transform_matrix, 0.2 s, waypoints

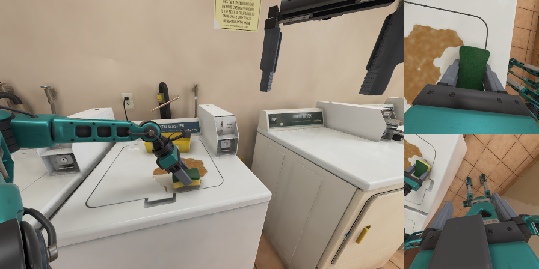R 344 37 1268, 0 0 -100, 0 -100 0, 94. L 423 323 952, 35 -35 -87, -70 -71 0, 55. Camera 117 52 1268, 78 52 -36, 55 -83 0
right matrix: 1.000 -0.001 0.002 0.344 -0.001 -1.000 0.002 0.037 0.002 -0.002 -1.000 1.268; gripper: 0.094
left matrix: 0.617 -0.703 0.354 0.423 -0.609 -0.711 -0.352 0.323 0.499 0.002 -0.867 0.952; gripper: 0.055

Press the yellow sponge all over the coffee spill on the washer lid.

right matrix: 1.000 -0.001 0.001 0.345 -0.001 -1.000 0.002 0.037 0.001 -0.002 -1.000 1.268
left matrix: 0.616 -0.703 0.354 0.456 -0.609 -0.711 -0.352 0.325 0.500 0.002 -0.866 0.955; gripper: 0.053
